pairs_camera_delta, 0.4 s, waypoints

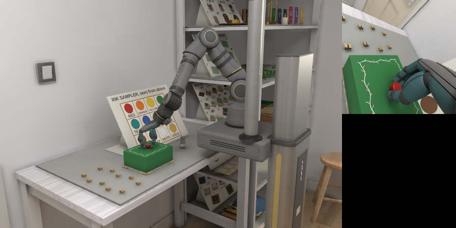R -97 132 1361, 2 97 26, -99 -2 14, 18, tips 13 23 105, 18 53 105, 3 53 105. Base. Camera 559, -2 -97 -25

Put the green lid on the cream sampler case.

position x=-1 y=-19 z=-5 grip=+24 thumb thumb_x=+0 thumb_y=-13 thumb_z=+0 index index_x=+0 index_y=+15 index_z=+0 middle middle_x=+0 middle_y=+15 middle_z=+0 | base forward=+0 left=+0 turn_left=+0.0
